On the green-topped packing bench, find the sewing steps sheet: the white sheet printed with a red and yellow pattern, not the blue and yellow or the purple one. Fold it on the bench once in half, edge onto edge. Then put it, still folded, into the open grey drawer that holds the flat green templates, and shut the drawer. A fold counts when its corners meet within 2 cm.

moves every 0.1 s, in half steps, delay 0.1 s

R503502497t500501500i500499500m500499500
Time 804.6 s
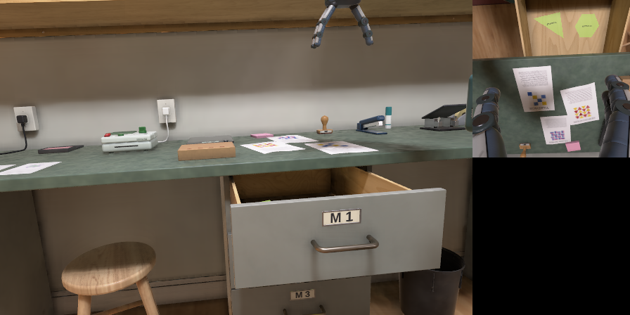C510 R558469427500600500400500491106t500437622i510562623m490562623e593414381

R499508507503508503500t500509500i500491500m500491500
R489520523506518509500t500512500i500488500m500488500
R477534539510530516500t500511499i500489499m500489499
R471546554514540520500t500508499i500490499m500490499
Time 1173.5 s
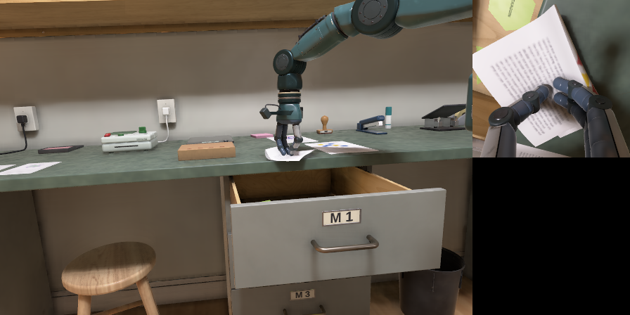C510 R529534446496600498450500586004t500491622i510509623m490509624e571461408

R500502497500536500500i500501501
R500502497500536500500
R499502496500534500500
R500502497500528500500m500498499
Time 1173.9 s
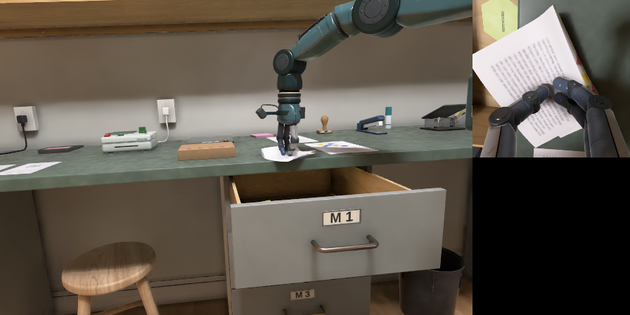C510 R529534446496600499476500597004t500491622i510508623m490509624e571461408

R500502497500520500500
R501502499501510501500i500502500m500499499
Rm500501500
R503502497
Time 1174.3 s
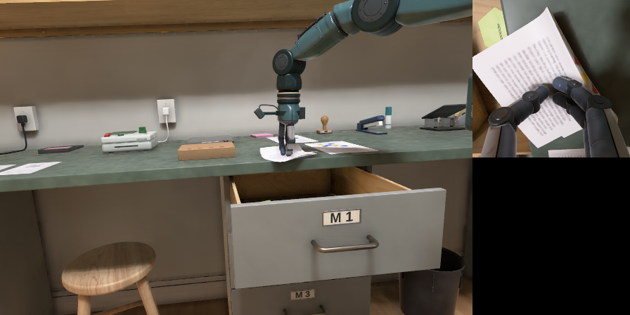C510 R528535446496600500491500600003t500491622i510508624m490507623e571460408

hold
hold
R503498497
R501494496
R503490494
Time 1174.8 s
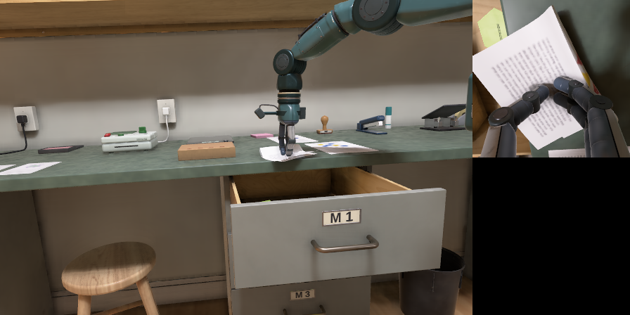C510 R528534446495600500491500600004t500491622i510510623m490508623e571460408

R503486492i500499500
R504480490
R503474489
R503470489
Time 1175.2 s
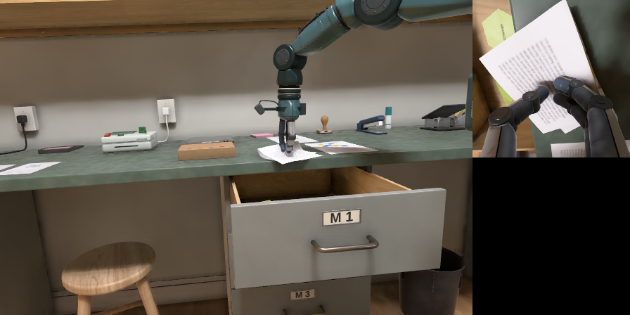C510 R529531444495600500491500600004t500491622i510509623m490508623e572457407

R503470489
R504470493
R503472497
R503484497
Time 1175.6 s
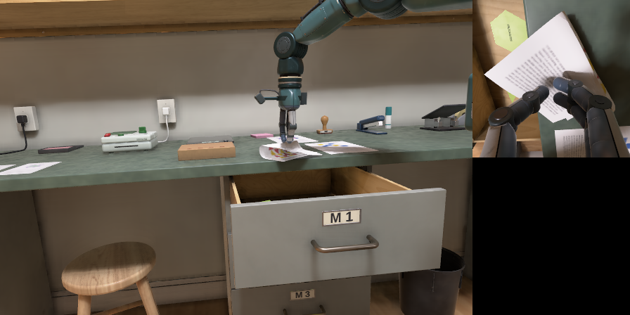C510 R529524443495600500491499600004t500491622i510509623m490508623e573451405

hold
hold
hold
hold
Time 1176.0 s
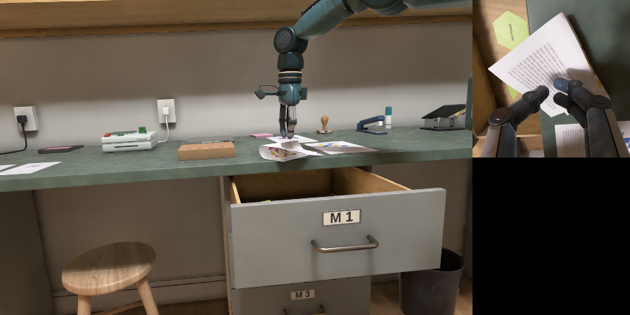C510 R529522443496600500491500600004t500491622i510509623m490508623e573451405

Rt500491500i500509500m500508500
Rt500480501i500513500m500513500
Rt500472503i500522504m500521504
Rt500477502i500522503m500522503
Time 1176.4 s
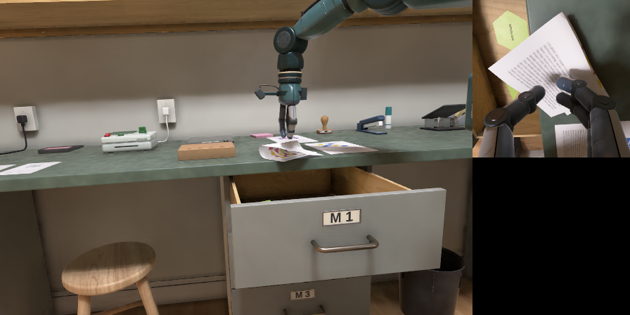C510 R529522443496600500491500600017t500483622i510515623m490514623e573451405

R501500499t500484501i500522501m500522501
Rt500488500i500523498m500523499
Rt500491500i500523496m500523497
Rt500492500i500519496m500519497
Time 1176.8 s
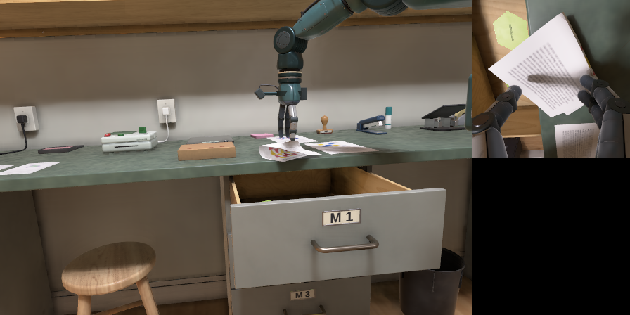C510 R529522443496600500491500600067t500458625i510541626m490539626e573451405

Rt500493500i500514497m500515497
Rt500493500i500510498m500511498
Rt500493500i500508499m500509498
Rt500493499i500507498m500508497
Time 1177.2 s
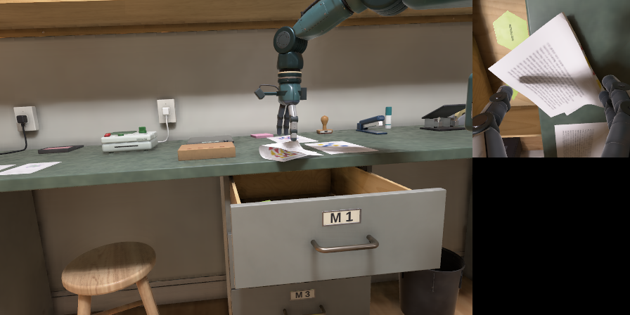C510 R529522443496600500491500600098t500449625i510561622m490561623e573451405

Rt500491498i500508497m500508497
R506502497500494500500t500492497
R507502499500486500500t500494498
R508502500501478499500
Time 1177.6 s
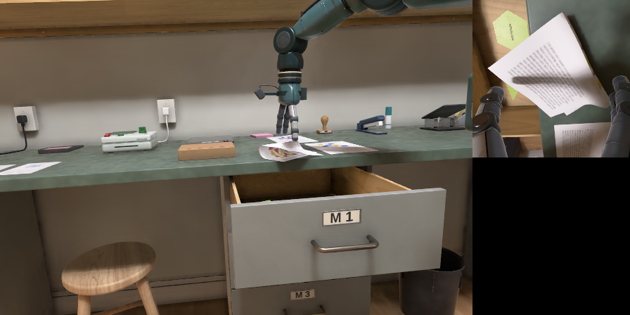C510 R529522443496600500489500599106t500439623i510570620m490570619e573451405

R511502500501472499500
R513502499503470500500
R513502499504472499500
R511502500504472499500
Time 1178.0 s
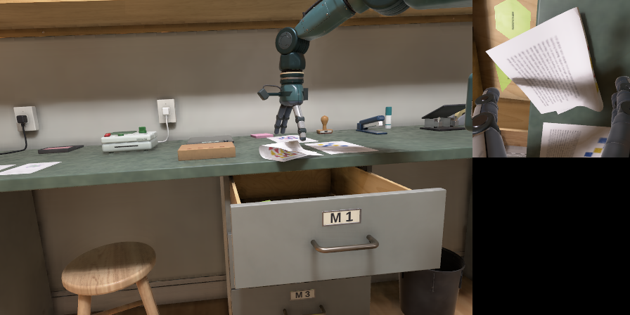C510 R531523443496600500470499595106t500436622i510571619m490571619e574451406

R511504500501470499500
R513504501501470499500e507502501
R511502500503472500500e511504500
R510502499503478500500e507498499
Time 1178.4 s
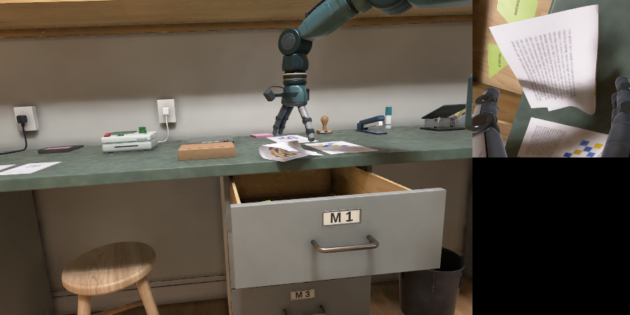C510 R533523444497600502449497586106t500436622i510571619m490571619e576451406

R508502500501484499500e500496500
R504502499
R503500497500498500500
R503500497
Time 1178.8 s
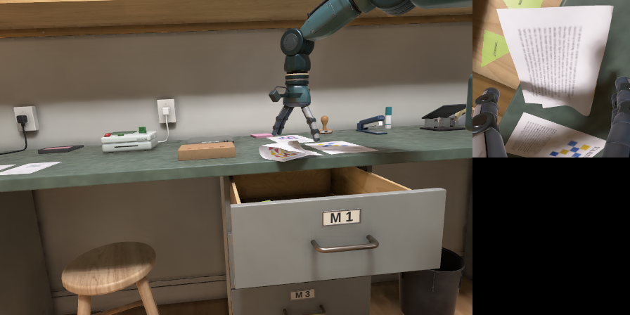C510 R534523444498600502439497579106t500436622i510571619m490571619e577451406

hold
hold
R503506500503500503500
R504510501508500506500
